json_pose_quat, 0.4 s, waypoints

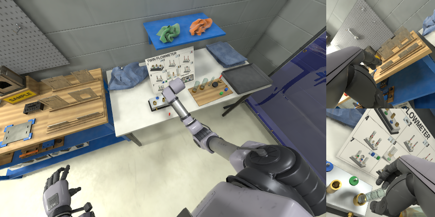R 553 -413 943, -7 -12 -99, 87 -49 0, 34, tips 15 22 124, 23 72 125, 5 71 125, -11 41 65, -27 38 59. L 433 322 1016, 48 6 -88, -88 8 -47, 96, tips 15 12 123, 26 -105 124, 5 -106 125, -16 -106 122, -40 -102 103. Base. Head -39 62. Camera 210 -40 1614, 36 -29 -88, -63 -78 0
{"right": {"position": [0.553, -0.413, 0.943], "rotation": [0.035, 0.862, 0.503, -0.061], "gripper": 0.034, "thumb": [0.015, 0.022, 0.124], "index": [0.023, 0.072, 0.125], "middle": [0.005, 0.071, 0.125], "ring": [-0.011, 0.041, 0.065], "little": [-0.027, 0.038, 0.059]}, "left": {"position": [0.433, 0.322, 1.016], "rotation": [0.201, -0.662, 0.707, -0.145], "gripper": 0.096, "thumb": [0.015, 0.012, 0.123], "index": [0.026, -0.105, 0.124], "middle": [0.005, -0.106, 0.125], "ring": [-0.016, -0.106, 0.122], "little": [-0.040, -0.102, 0.103]}, "base": [0.000, 0.000, 0.000], "head": [-0.679, 1.084]}

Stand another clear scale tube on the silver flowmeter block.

{"right": {"position": [0.552, -0.415, 0.978], "ring": [-0.011, 0.040, 0.066]}}
